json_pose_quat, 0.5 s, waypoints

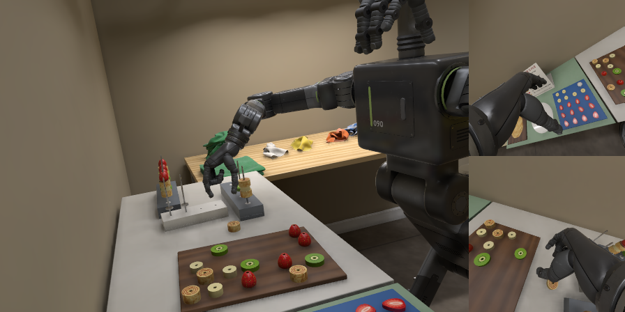R 490 -188 148, 10 36 -93, 96 -28 0, 31, tips 15 15 125, 15 78 126, 6 44 74, -10 40 66, -21 39 60. L 362 328 484, 0 0 -100, -100 1 0, 96, tips 15 12 123, 21 -106 124, 4 -106 125, -13 -107 122, -28 -104 102. Base. Camera 785 761 480, -33 -91 -23, -92 37 -13
{"right": {"position": [0.490, -0.188, 0.148], "rotation": [0.115, -0.784, -0.590, -0.153], "gripper": 0.031, "thumb": [0.015, 0.015, 0.125], "index": [0.015, 0.078, 0.126], "middle": [0.006, 0.044, 0.074], "ring": [-0.010, 0.040, 0.066], "little": [-0.021, 0.039, 0.060]}, "left": {"position": [0.362, 0.328, 0.484], "rotation": [0.001, -0.705, 0.709, 0.001], "gripper": 0.096, "thumb": [0.015, 0.012, 0.123], "index": [0.021, -0.106, 0.124], "middle": [0.004, -0.106, 0.125], "ring": [-0.013, -0.107, 0.122], "little": [-0.028, -0.104, 0.102]}, "base": [0.000, 0.000, 0.000]}

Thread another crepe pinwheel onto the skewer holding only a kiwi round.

{"right": {"position": [0.597, -0.033, 0.082], "rotation": [0.146, -0.626, -0.756, -0.123], "little": [-0.021, 0.040, 0.060]}, "left": {"position": [0.363, 0.328, 0.483]}}
